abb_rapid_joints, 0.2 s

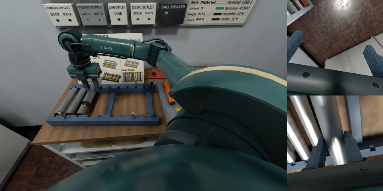R joints 82 39 -73 91 -94 102 100, 500 -191 123, -3 2 -100, -76 -65 1, 31. L joints -25 131 31 98 126 -84 26, 433 341 256, 0 0 -100, 0 100 0, 110. Torso joints 325. Base. Head -50 45. Camera 82 -61 454, 46 -53 -71, -76 -65 0
T_ROB_R: MoveAbsJ [81.9,38.7,-72.7,90.5,-94.3,102.4,99.8], vmax, fine, tool0;
T_ROB_R: g_MoveTo 31.3;
T_ROB_L: MoveAbsJ [-25.4,130.9,30.7,97.7,125.9,-84.2,25.7], vmax, fine, tool0;
T_ROB_L: g_MoveTo 110.0;
Set_torso [324.6];
Set_base [0.0,0.0,0.0];
Set_head [-49.5,45.3];

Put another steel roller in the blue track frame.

T_ROB_R: MoveAbsJ [79.6,37.4,-72.6,86.9,-93.8,99.8,97.5], vmax, fine, tool0;
T_ROB_R: g_MoveTo 19.3;
T_ROB_L: MoveAbsJ [-25.3,130.8,30.7,97.8,125.9,-84.2,25.7], vmax, fine, tool0;
Set_base [-0.1,0.0,0.0];
Set_head [-49.4,45.3];
